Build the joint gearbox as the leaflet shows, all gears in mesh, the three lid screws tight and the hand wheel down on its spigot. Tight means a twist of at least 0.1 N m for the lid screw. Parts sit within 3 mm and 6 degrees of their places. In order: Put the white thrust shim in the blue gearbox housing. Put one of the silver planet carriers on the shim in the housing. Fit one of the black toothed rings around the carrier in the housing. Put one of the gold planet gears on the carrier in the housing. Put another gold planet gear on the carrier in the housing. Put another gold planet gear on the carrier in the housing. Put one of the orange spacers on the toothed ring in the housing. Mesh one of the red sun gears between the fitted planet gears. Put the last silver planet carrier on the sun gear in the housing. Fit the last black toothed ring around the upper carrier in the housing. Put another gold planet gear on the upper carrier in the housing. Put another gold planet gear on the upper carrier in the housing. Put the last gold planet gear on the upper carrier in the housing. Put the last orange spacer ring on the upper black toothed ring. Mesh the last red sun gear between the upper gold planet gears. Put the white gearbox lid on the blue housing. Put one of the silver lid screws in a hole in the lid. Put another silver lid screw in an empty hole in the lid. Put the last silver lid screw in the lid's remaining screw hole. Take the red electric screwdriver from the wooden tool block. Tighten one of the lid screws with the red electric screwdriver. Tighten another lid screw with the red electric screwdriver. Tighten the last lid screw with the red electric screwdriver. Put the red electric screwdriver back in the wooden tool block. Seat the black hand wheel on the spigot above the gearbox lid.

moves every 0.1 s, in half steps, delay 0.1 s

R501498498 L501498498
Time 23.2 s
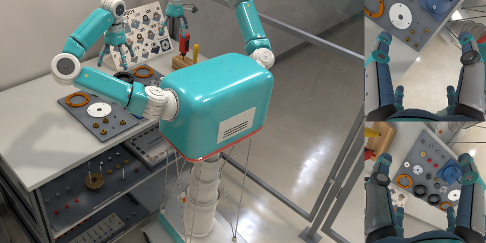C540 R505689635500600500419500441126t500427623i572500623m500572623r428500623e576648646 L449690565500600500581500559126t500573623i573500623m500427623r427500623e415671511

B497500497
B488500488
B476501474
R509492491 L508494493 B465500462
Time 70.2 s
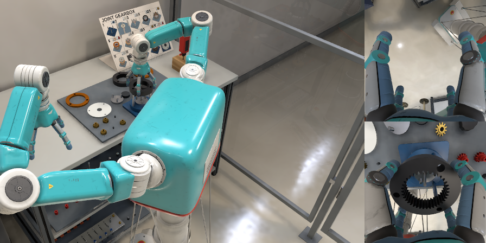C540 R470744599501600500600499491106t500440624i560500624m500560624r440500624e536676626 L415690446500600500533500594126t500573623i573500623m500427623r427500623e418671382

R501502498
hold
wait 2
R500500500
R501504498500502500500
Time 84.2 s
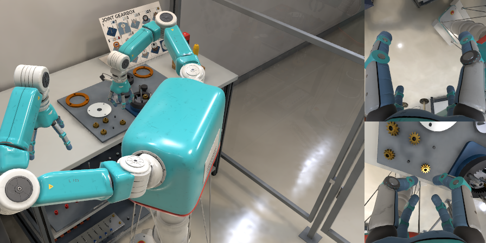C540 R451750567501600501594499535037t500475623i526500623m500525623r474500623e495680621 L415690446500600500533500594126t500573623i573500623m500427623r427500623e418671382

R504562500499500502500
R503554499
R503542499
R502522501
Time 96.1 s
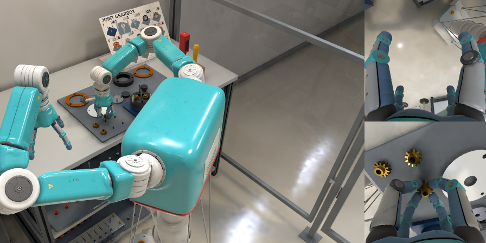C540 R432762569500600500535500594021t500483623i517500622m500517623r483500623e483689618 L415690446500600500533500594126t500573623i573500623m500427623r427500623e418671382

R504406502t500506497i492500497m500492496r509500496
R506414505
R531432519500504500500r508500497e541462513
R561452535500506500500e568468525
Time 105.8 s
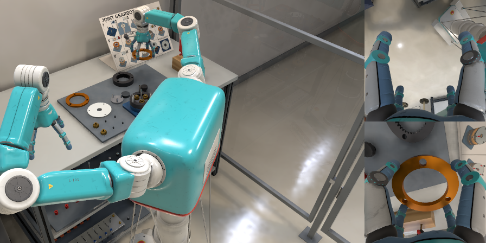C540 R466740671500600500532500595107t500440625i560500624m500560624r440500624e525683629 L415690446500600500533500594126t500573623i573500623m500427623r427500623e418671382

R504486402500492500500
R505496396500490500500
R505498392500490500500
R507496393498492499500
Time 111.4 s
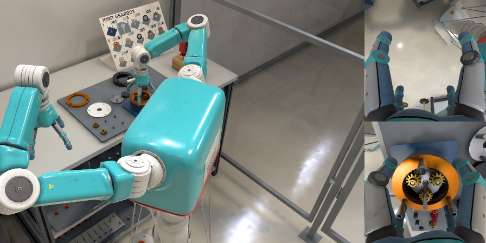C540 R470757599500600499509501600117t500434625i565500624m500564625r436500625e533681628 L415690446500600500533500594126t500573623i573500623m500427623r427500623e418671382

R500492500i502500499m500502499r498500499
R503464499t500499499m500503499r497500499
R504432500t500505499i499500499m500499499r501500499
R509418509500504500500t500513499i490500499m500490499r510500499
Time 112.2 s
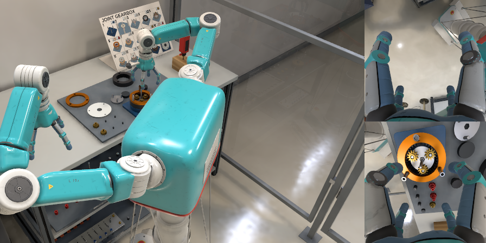C540 R478740609500600499519501598093t500447623i553500623m500553623r448500623e549676623 L415690446500600500533500594126t500573623i573500623m500427623r427500623e418671382

R556506578503516499500t500504500i489500500m500489500r512500500
R538530551502512501500t500506500i488500500m500489500r512500500
R518556522500508500500t500508500i488500500m500488500r512500500
R506566505t500508500i488500500m500488500r512500500
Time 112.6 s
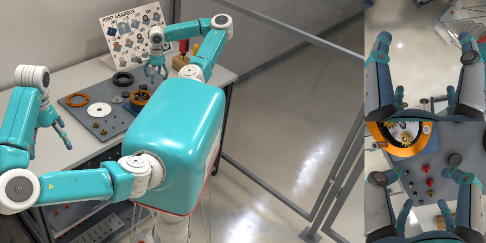C540 R487747621500600500528500596073t500454623i539500623m500540623r462500623e557675619 L415690446500600500533500594126t500573623i573500623m500427623r427500623e418671382

R502564501t500510500i488500500m500488500r512500500
R500558500t500512500i487500500m500487500r512500500
R500550500t500512500i487500500m500487500r513500500
R500528500t500512500i488500500m500488500r511500500
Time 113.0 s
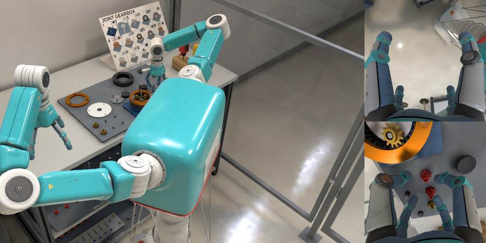C540 R487761621500600500528500596045t500467623i525500624m500525624r475500624e553677622 L415690446500600500533500594126t500573623i573500623m500427623r427500623e418671382

Rt500513500i494500500m500494500r506500500
Rt500512500i495500500m500495500r504500500
Rt500503499i494500498m500493498r506500498
Rt500500499i498500500m500498500r502500500
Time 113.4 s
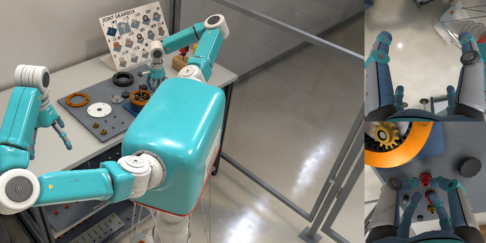C540 R487762621500600500528500596024t500480623i517500623m500517624r483500623e552677622 L415690446500600500533500594126t500573623i573500623m500427623r427500623e418671382

R500506500t500502500i497500499m500497499r503500499
R500518500500498500500t500507498i493500497m500493497r507500497
R500522500t500510497i488500494m500488494r512500494
R502516501t500502501i503500501m500503501r497500501
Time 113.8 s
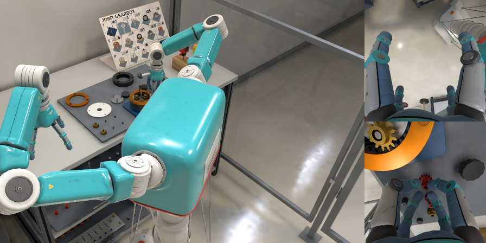C540 R487766621500600500527500596012t500485621i510500621m500510621r490500620e551678623 L415690446500600500533500594126t500573623i573500623m500427623r427500623e418671382

R502508501
Rt500501502i506500503m500506503r494500503
Rt500504500
Rt500506500
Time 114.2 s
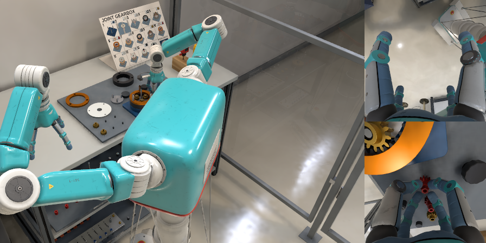C540 R487767622500600500527500596016t500486623i515500623m500515623r485500623e550678623 L415690446500600500533500594126t500573623i573500623m500427623r427500623e418671382

R501496498t500505500
Rt500505500
Rt500501499i499500499m500498499r501500499
Rt500504497i494500497m500493497r506500497
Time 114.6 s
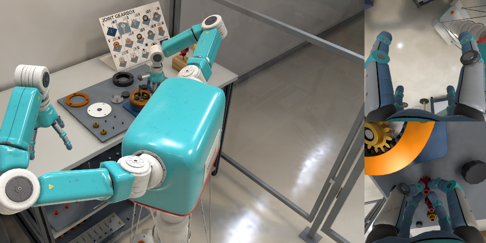C540 R487767621500600500527500596011t500491624i515500623m500515623r485500623e550678623 L415690446500600500533500594126t500573623i573500623m500427623r427500623e418671382

Rt500505496i492500496m500492496r508500496
Ri493500497m500493497r507500497
Rt500505497i494500498m500492496r505500498
R502486501t500506497i494500498m500491496r506500498
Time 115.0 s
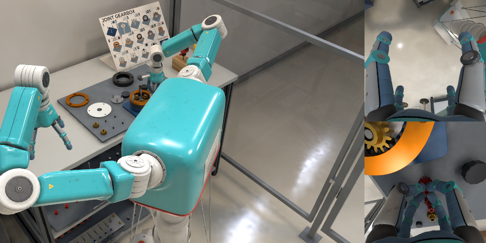C540 R487767621500600500527500596008t500492622i511500621m500513622r489500621e550678623 L415690446500600500533500594126t500573623i573500623m500427623r427500623e418671382

R500456500t500507497i493500497m500490495r507500497
R500428500i492500496m500489495r508500496
R502414501
R502412501m500489494e526496488
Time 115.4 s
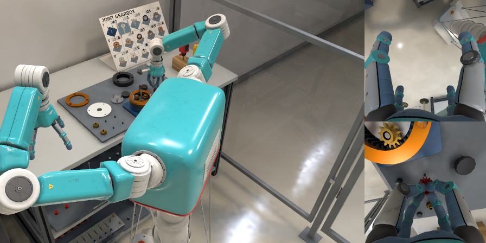C540 R487754622500600500527500596007t500493622i510500621m500513622r490500621e555676620 L415690446500600500533500594126t500573623i573500623m500427623r427500623e418671382

R500412500
R496416498500504500500
R491426487501514498500
R477438469500522500500
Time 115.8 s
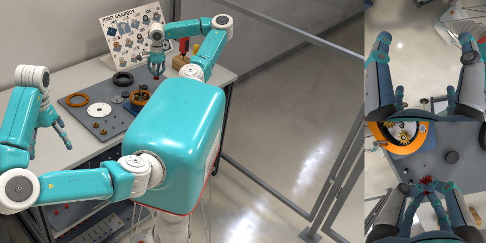C540 R486736621500600500532500595007t500493622i510500621m500513622r490500621e558675619 L415690446500600500533500594126t500573623i573500623m500427623r427500623e418671382

R455464441500528500500
R440488421500530500500
R440500416500532500500
R453506427500530500500
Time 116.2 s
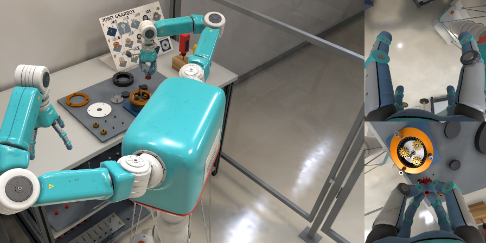C540 R474732605500600500552499585007t500493622i510500621m500513622r490500621e544675624 L415690446500600500533500594126t500573623i573500623m500427623r427500623e418671382

R472518451500524500500
R487526476499516502500
R497520492497508501500
R503512499
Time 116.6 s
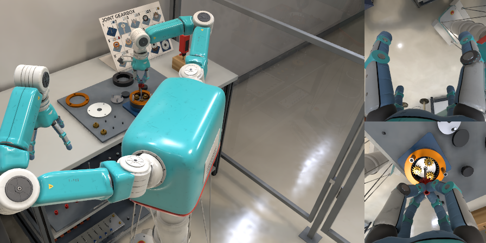C540 R470737599500600500563500578007t500493622i510500621m500513622r490500621e536676626 L415690446500600500533500594126t500573623i573500623m500427623r427500623e418671382

R502506501
R502504501
hold
hold
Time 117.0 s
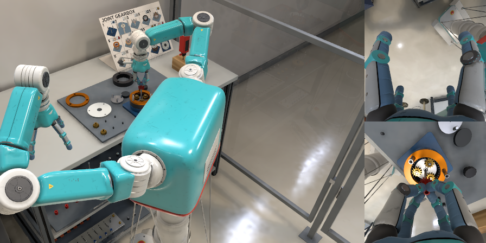C540 R470739599500600500563500578007t500493622i510500621m500513622r490500621e537677626 L415690446500600500533500594126t500573623i573500623m500427623r427500623e418671382

hold
R501498498502504501500
R499498497508518502500t500505497i492501495r507501496
R497500496511524501500
R499504497507516499500
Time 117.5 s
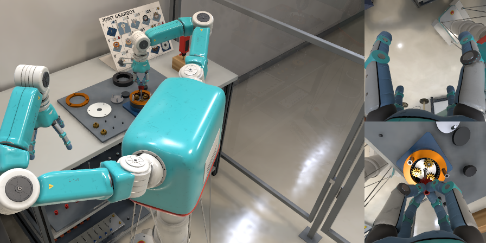C540 R470739598500600503569498572007t500493622i510500621m500513622r490500621e535677626 L415690446500600500533500594126t500573623i573500623m500427623r427500623e418671382

R503506499
R503506499
R500506500
R500508500
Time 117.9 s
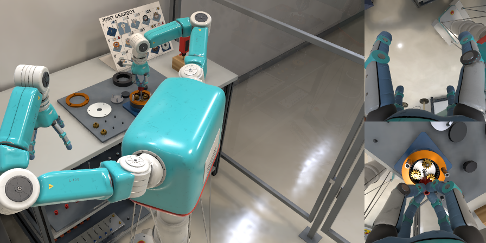C540 R470741598501600505572496569007t500493622i510500620m500513622r490500620e534677627 L415690446500600500533500594126t500573623i573500623m500427623r427500623e418671382

R500508500
R500506500i492501496r507501497
R502506501i492501496r507501497
R503508499i492501496m500488494r507501497
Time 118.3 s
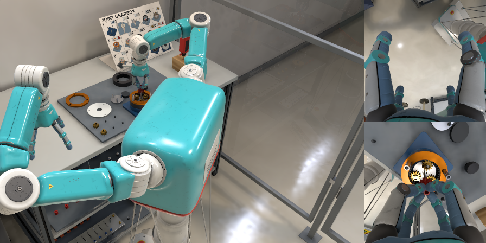C540 R470743598501600505572496569007t500493622i510500621m500513622r490500621e534678627 L415690446500600500533500594126t500573623i573500623m500427623r427500623e418671382

R501508498i492501496r507501496
R501508498i492501496r507501496
R503508499i492501496r507501496
R502506501i492502495r507502496
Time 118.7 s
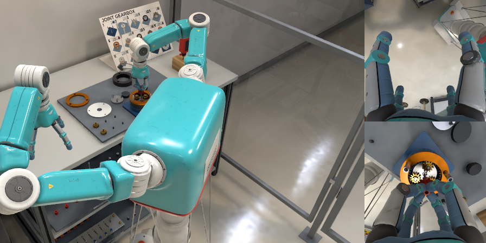C540 R470746598501600505572496569007t500493622i510500621m500513622r490500621e533679627 L415690446500600500533500594126t500573623i573500623m500427623r427500623e418671382

R502506501i492502495r507502496
R501508498t500504497i492502495r507502496
R501510498i492502496r507502496
R502508501t500504498i492502496r507502496
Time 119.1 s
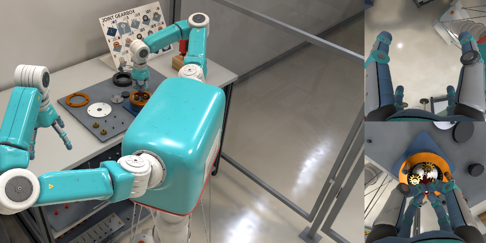C540 R470748598501600505572496569007t500493622i510500620m500513622r490500621e532679627 L415690446500600500533500594126t500573623i573500623m500427623r427500623e418671382

R502506501i492502496r507502496
R502506501i492502495r507502496
R501508498i492502496r507502497
R501508498i492502496r507502497
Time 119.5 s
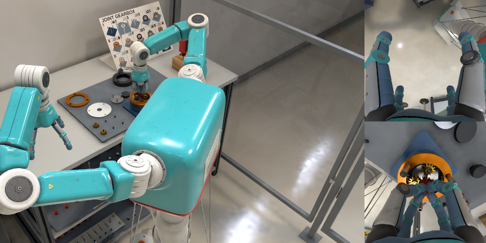C540 R470751598501600505572496569007t500492622i510500620m500512622r490500620e532680628 L415690446500600500533500594126t500573623i573500623m500427623r427500623e418671382

R500506500i492502496r507502496
R500506500i492502496m501488494r507502496
R501506498i492502496m501488494r507502496
R501506498i492502496m501488494r507502496
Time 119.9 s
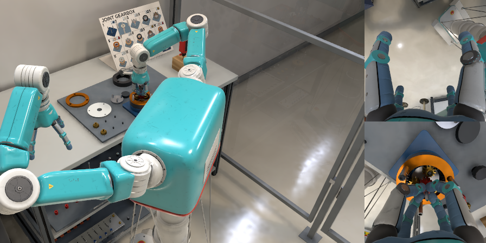C540 R470753598501600505572496569007t500492622i510500621m500512622r490500621e531681628 L415690446500600500533500594126t500573623i573500623m500427623r427500623e418671382

R502506501i492502496r507502496
R502506501i492502495m501488493r507502496
R500504500i492502495m501488493r507502496
R500504500i492502495m501488493r507502496
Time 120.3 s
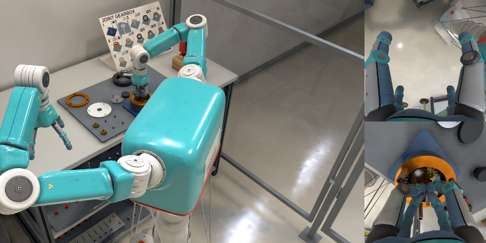C540 R470755598501600505572496569007t500492622i510500621m500512622r490500621e531681628 L415690446500600500533500594126t500573623i573500623m500427623r427500623e418671382

R502504501i492502496m501488494r507502496
Ri492502496m501488494r507502496
Ri492502496m501488494r507502496
Ri492502495m501488493r507502496
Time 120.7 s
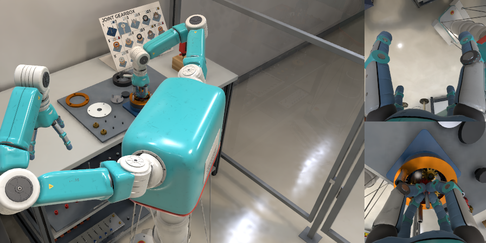C540 R470756598500600505572496569007t500493622i510500620m500512622r490500620e531682628 L415690446500600500533500594126t500573623i573500623m500427623r427500623e418671382

Ri492502495m501488493r507502496
Ri492502495m501488493r507502496
Ri492502496m501488494r507502496
Ri492502496m501488494r507502496
Ri492502496m501488494r507502496
R500498500500496500500t500503498i492502495m501488493r507502496
R500496500500486500500i492502496m501488494r507502497
R501496498502486501500t500502499i496501498m500494497r503501498
Rt500501500i501500500m500501500r500500499
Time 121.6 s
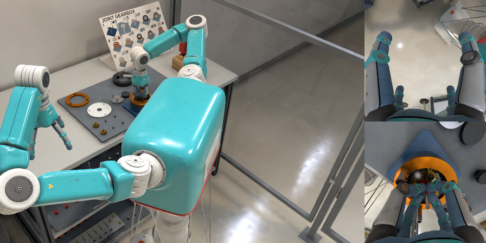C540 R470756598500600505568496573007t500492622i510500620m500512622r490500621e531682628 L415690446500600500533500594126t500573623i573500623m500427623r427500623e418671382

R500496500500498500500t500499500i502500500m500502500r498500500
Rt500497500i503500500m500503500r497500500
Rt500497500
Rt500497500r498500500
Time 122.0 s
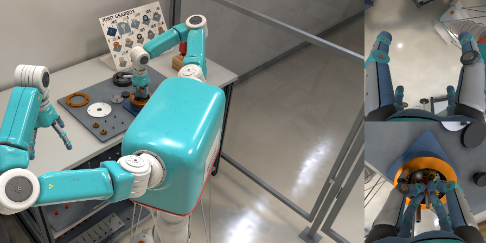C540 R470756598500600505567496574011t500491622i512500621m500515622r488500620e531682628 L415690446500600500533500594126t500573623i573500623m500427623r427500623e418671382

Rt500497500i499500500m500499500r501500500
Ri498500500m500498500r502500500
R500478500t500497501
R500450500t500496501
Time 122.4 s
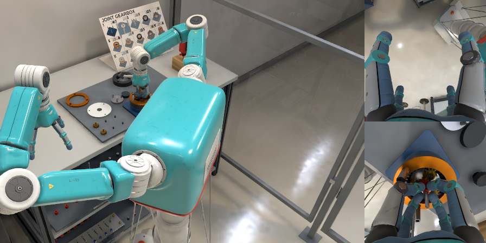C540 R470755598500600505567496574012t500489621i512500621m500515622r488500620e532681628 L415690446500600500533500594126t500573623i573500623m500427623r427500623e418671382

R497432501500494500500t500487501i510500501m500509500r490500501
R491428505498486499500t500479501i520500502m500518501r480500502
R474446512498478499500t500474501i528500502m500526501r472500502
R451470519498470499500t500477501i526500502m500525501r474500502
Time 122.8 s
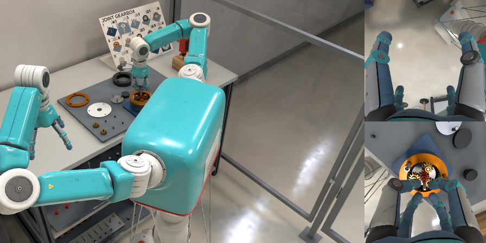C540 R468742599499600505561497579038t500473623i523500622m500525623r477500622e533678627 L415690446500600500533500594126t500573623i573500623m500427623r427500623e418671382

R435486525498466499500t500486500 L500498500
R428494530498466499500i510500500
R427498532498468499500r496500500
R427498532498468499500t500499500e437506497
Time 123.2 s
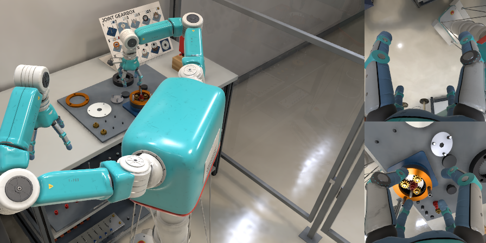C540 R453740605499600503539498592076t500455623i544500623m500545623r456500623e520681628 L415690446500600500533500594126t500573623i573500623m500427623r427500623e418671382

R436508527498466499500e444508496
R449522520497466501500
R470540512497474501500
R489552504500488500500
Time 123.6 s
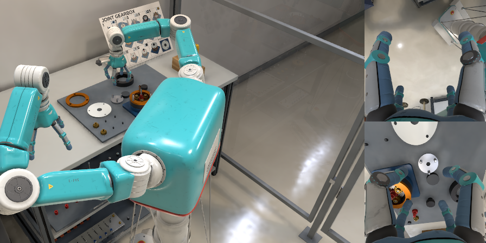C540 R440744611500600500515500599078t500455623i546500623m500546623r455500623e510684627 L415690446500600500533500594126t500573623i573500623m500427623r427500623e418671382

R498558499500496500500
R503560499
R503556499
R502548501
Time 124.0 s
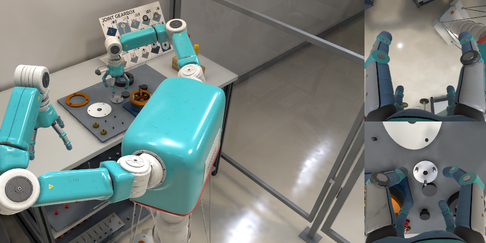C540 R439757611500600500512500599078t500455623i546500623m500546623r455500623e508690628 L415690446500600500533500594126t500573623i573500623m500427623r427500623e418671382

R502530501
hold
hold
hold
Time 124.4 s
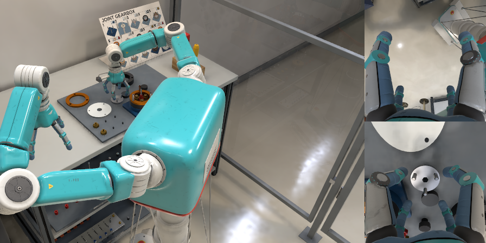C540 R439763611500600500512500599078t500455623i546500623m500546623r455500623e508692628 L415690446500600500533500594126t500573623i573500623m500427623r427500623e418671382

hold
R501520503t500501500i499500500m500499500r501500500
R503540504t500505499i493500499m500493499r507500499
R502542501t500501500i498500500m500498500r501500500
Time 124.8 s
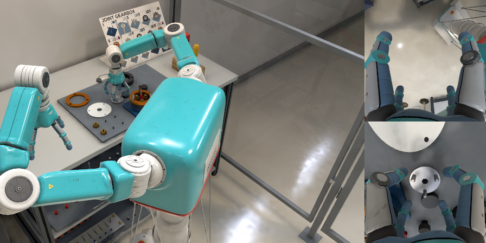C540 R439768611500600500512500599075t500456623i544500623m500544623r456500623e507694628 L415690446500600500533500594126t500573623i573500623m500427623r427500623e418671382

R500530500
R500514500t500499500
hold
Rm500501500
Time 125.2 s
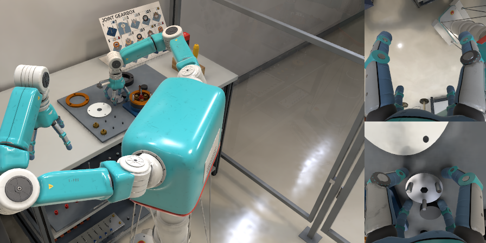C540 R439773611500600500512500599073t500456623i543500623m500543623r457500623e506696628 L415690446500600500533500594126t500573623i573500623m500427623r427500623e418671382

Rt500508500i492500500m500491500r508500500
Rt500502500i497500500m500497500r503500500
Rt500506500i491500499m500491499r509500499
Rt500510498i485500497m500486497r515500497
Rt500514497i481500495m500482495r519500495
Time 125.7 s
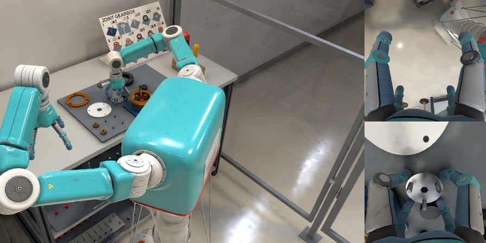C540 R439773611500600500512500599059t500462623i536500623m500535622r464500623e506696628 L415690446500600500533500594126t500573623i573500623m500427623r427500623e418671382

Rm500486496r515500496
R500478500i485500496m500487497
R500448500
R501426498
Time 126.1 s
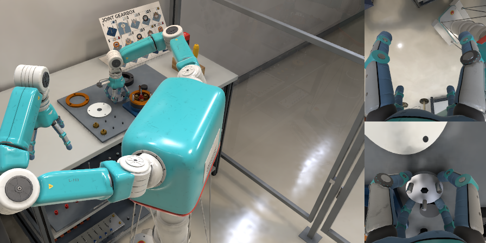C540 R439768612500600500512500599057t500463623i535500622m500534622r465500622e507694628 L415690446500600500533500594126t500573623i573500623m500427623r427500623e418671382

R503416499
R505412498e512460497
R505414498
R508416497
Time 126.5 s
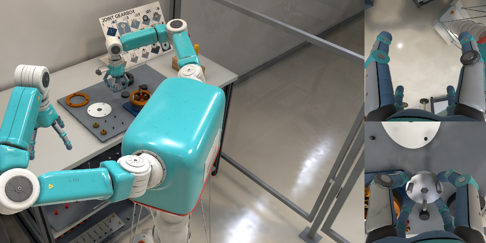C540 R440750611500600500512500599057t500463623i535500622m500534622r465500622e510686628 L415690446500600500533500594126t500573623i573500623m500427623r427500623e418671382

R514416498500498500500
R536436490
R566466478500498500500
R586488468500498500500
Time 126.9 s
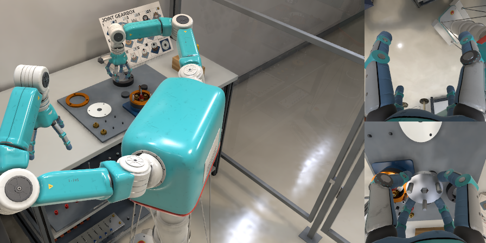C540 R448737609500600500511500599057t500463623i535500622m500534622r465500622e518681628 L415690446500600500533500594126t500573623i573500623m500427623r427500623e418671382

R592498464500498500500
R586502463
R579506464500498500500
R561514474
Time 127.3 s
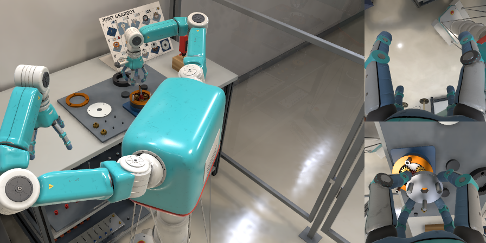C540 R467738601499600501509499600057t500463623i535500622m500534622r465500622e535678627 L415690446500600500533500594126t500573623i573500623m500427623r427500623e418671382

R530520488
R511520496499498497500
R503512499
R500506500
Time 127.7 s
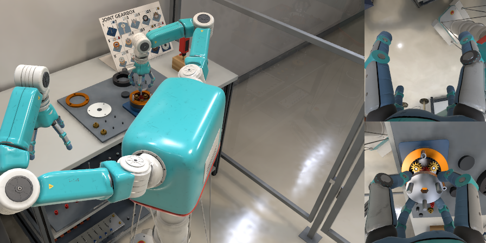C540 R471743599500600500508500600057t500463623i535500622m500534622r465500622e537678626 L415690446500600500533500594126t500573623i573500623m500427623r427500623e418671382

R502504501
R502502501
hold
hold
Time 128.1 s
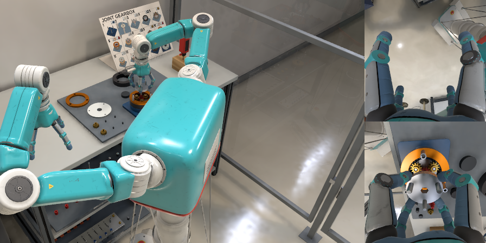C540 R471744599500600500508500600057t500463623i535500622m500534622r465500622e537679627 L415690446500600500533500594126t500573623i573500623m500427623r427500623e418671382

R501496498
hold
R498498499i485499496r514499496
R496500498i485499496r514499496
R496502498i485499496r514499496
R499504497i485499496r514499496
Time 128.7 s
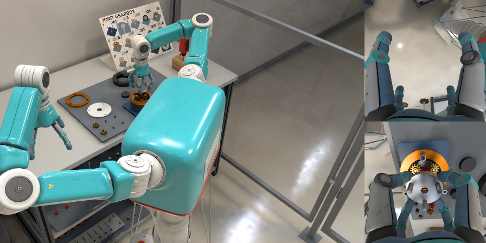C540 R470745599500600500508500600057t500463623i535500622m500534622r465500622e536679627 L415690446500600500533500594126t500573623i573500623m500427623r427500623e418671382

R501506498499500502500i485498496r514498496
R503506499i485498496r514498496
R502506501i485498496r514498496
R500508500i485498496r514498496
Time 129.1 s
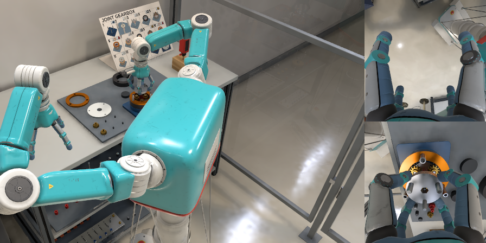C540 R470747599499600500508500600057t500463623i535500622m500534622r465500622e536680627 L415690446500600500533500594126t500573623i573500623m500427623r427500623e418671382

R500508500i485498496r514498496
R503506499i485498496m501487496r514498496
R503506499i485498496m501487496r514498496
R501506498i485498496m501487496r514498496
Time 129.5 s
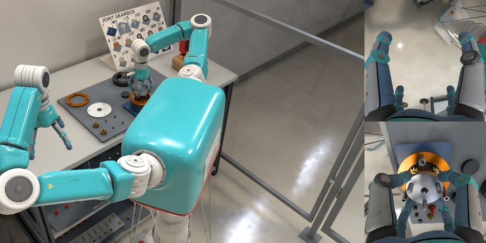C540 R470750599499600500508500600057t500463623i535500622m500533622r465500622e535680627 L415690446500600500533500594126t500573623i573500623m500427623r427500623e418671382

R500506500i485498496r514498496
R502506501i485498496r514498496
R502506501i485498496r514498496
R502504501i485498496r514498496
